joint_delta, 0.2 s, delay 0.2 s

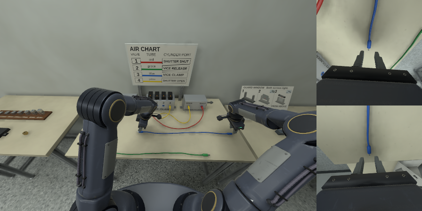R joints 34 32 16 87 -56 60 96, 478 -492 63, 0 -34 -94, 100 2 0, 32. L joints -37 45 -23 94 -25 60 124, 475 136 63, 0 34 -94, -100 0 0, 32. Torso joints 506. Base. Camera 55 1 665, 73 2 -68, 3 -100 0

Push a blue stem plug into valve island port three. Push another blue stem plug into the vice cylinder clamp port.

R497539476517470449546500 L518550502507498444525500 B500500500
